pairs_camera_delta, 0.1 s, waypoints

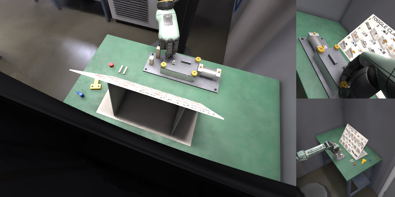R 97 -228 652, 2 42 91, 11 90 -42, 14, tips 19 40 148, 31 73 150, 7 72 150, -14 52 67. Base. Camera 1405, -1 -40 -92

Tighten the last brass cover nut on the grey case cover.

position x=-1 y=-1 z=-1 rotation rx=+0.0 ry=+3.6 rz=+8.8 grip=-13 thumb thumb_x=+2 thumb_y=+19 thumb_z=-7 index index_x=-2 index_y=-11 index_z=-4 middle middle_x=+0 middle_y=-10 middle_z=-4 ring ring_x=+0 ring_y=-1 ring_z=+1 | base forward=-1 left=+0 turn_left=+0.0
